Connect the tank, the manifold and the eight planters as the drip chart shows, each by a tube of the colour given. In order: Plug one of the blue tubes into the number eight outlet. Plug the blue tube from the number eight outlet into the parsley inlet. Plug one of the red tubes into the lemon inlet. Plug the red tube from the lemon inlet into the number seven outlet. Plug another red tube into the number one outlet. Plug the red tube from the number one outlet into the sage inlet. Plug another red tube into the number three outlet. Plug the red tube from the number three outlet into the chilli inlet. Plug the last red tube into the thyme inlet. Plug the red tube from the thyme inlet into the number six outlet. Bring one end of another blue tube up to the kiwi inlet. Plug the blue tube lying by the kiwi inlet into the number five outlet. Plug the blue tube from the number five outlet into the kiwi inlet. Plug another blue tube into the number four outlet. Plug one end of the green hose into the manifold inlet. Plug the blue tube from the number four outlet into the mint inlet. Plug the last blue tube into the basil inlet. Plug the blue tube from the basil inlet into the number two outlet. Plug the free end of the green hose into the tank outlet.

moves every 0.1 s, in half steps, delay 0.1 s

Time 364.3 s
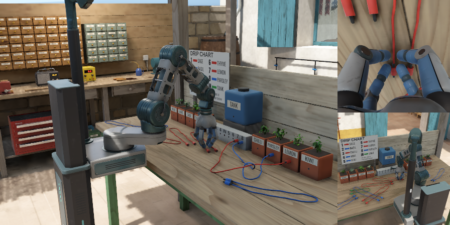C514 R543650668500600500584500446023t500479657i521500658m500520657r479500658e504533635

R500528498
R500516498
Rt500504500i496500500m500496500r504500500
hold
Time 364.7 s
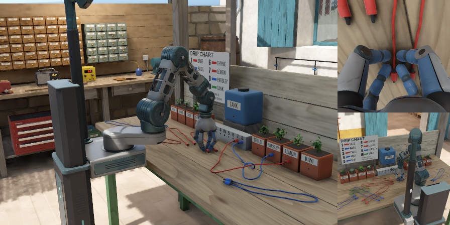C514 R543653668500600500584500446022t500479657i521500657m500520657r480500657e506535637

Rt500504500
Rt500504500i496500500m500496500r504500500
Rt500504500i496500500m500496500r504500500
Rt500504500i496500500r504500500
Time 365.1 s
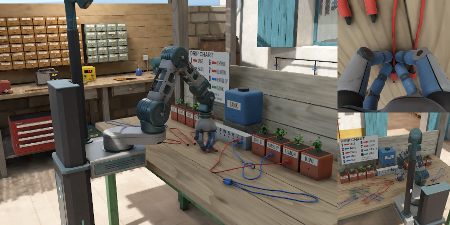C514 R543653668500600500584500446013t500484657i517500657m500516657r483500657e506535637

Rt500504500i496500500m500496500r504500500
Rt500504500i496500500r504500500
Rt500505500i495500500m500495500r505500500
Rt500505500i495500500r501500500
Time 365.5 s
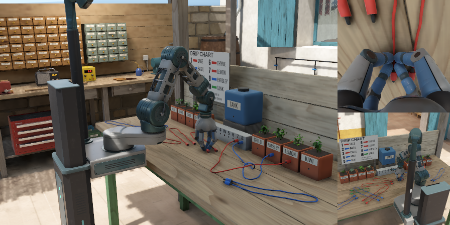C514 R543653668500600500584500446008t500487658i514500658m500514658r485500658e506535637

Rt500506499i494500499m500494499r500500499
Rt500502499i492500499m500493499
Rm500492499
R500506498t500504498i495500498m500496498r504500499
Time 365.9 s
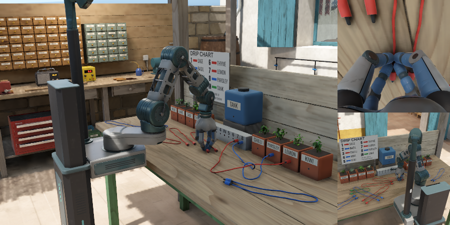C514 R543653668500600501584500446005t500488659i512500659m500512659r484500658e506534636

R500494496t500507497i493500496m500493496r507500497
R500482496
R500468498
R500462500
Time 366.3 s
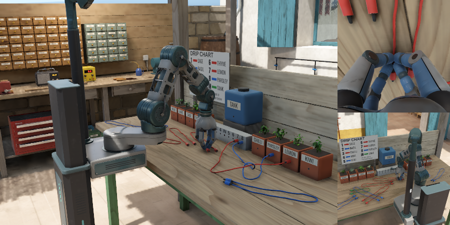C514 R543650667500600500584500446005t500488659i512500659m500512659r485500658e504534635

R500462502
R500474502
hold
hold
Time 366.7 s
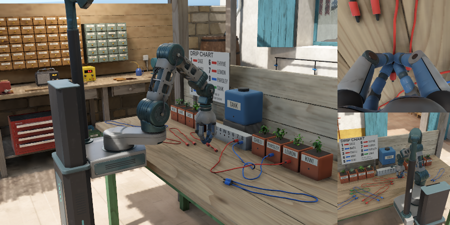C514 R543644668500600500584500446004t500488659i512500659m500512659r485500658e501531633

hold
hold
R495484513500490500500
R489468529500478500500t500507497i491500495m500492496r507500497
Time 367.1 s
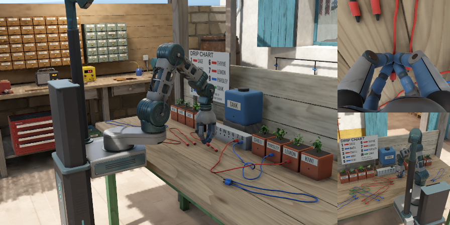C514 R543644668500600500584500446004t500488659i512500659m500512659r485500658e501531633

R480464546498460500500
R475470557498442498500
R474480561498428498500
R472488559498422498500
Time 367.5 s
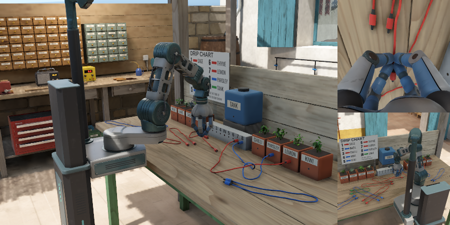C514 R538637678501600499598499478004t500489659i512500659m500512659r486500658e497530635

R473494557498420498500
R473498557500420498500
R475504559500420498500
R475508559500418498500
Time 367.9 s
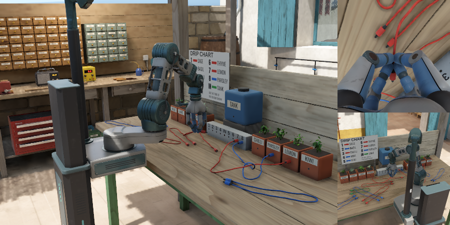C514 R533635690503600499593498537004t500489659i512500658m500512659r486500658e495531641

R480512560500420498500
R482516562500420498500
R492520565500424498500
R504526566502432498500
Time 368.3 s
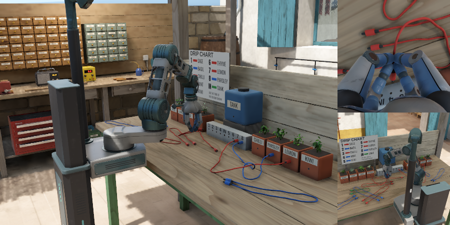C514 R529638702504600501562497579004t500489659i512500658m500512659r486500658e495533649

R524530560502452498500e525536546
R539530550502472498500
R542522536502488500500
R533510525
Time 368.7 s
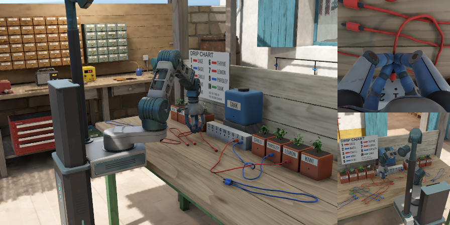C514 R534644715505600503527496596004t500489659i512500658m500512659r486500657e500540660

R517502512
hold
hold
R500500500500500498500
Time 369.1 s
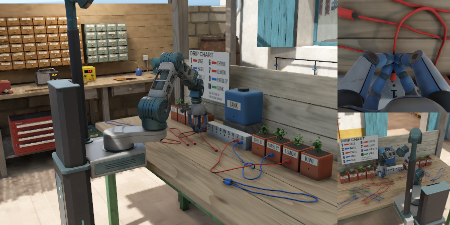C514 R537645718504600503527496596004t500489659i512500658m500512659r486500657e503542663

hold
R500500500
R502500500500498502500
R508498503497492506500
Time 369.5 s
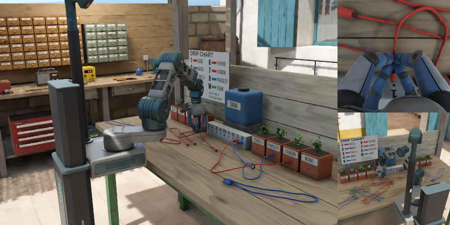C514 R537645718505600503527496596004t500489659i512500658m500512659r486500657e502542663

R515496509493488511500
R517496510495490509500
R513498509
R509498505
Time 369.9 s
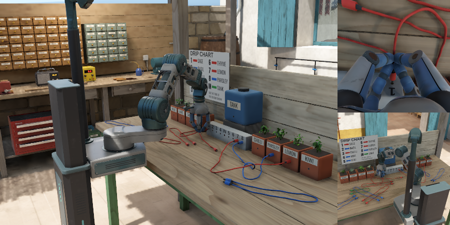C514 R540645719499600500521500598004t500489659i512500658m500512659r486500657e506545666

R507500505
hold
hold
hold
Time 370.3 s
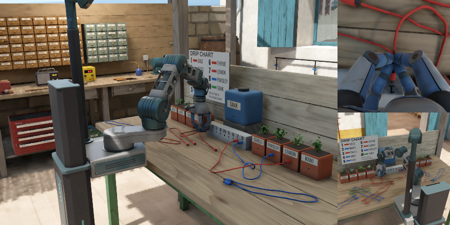C514 R541645720499600500520500598004t500489659i512500658m500512659r486500657e506546667

R506500501502500496500
R510500503503500494500t500510495i487500493m500488493r511500495
R513500505503502494500t500512494i484500491m500485491r514500493
R513500505503502494500m500485491
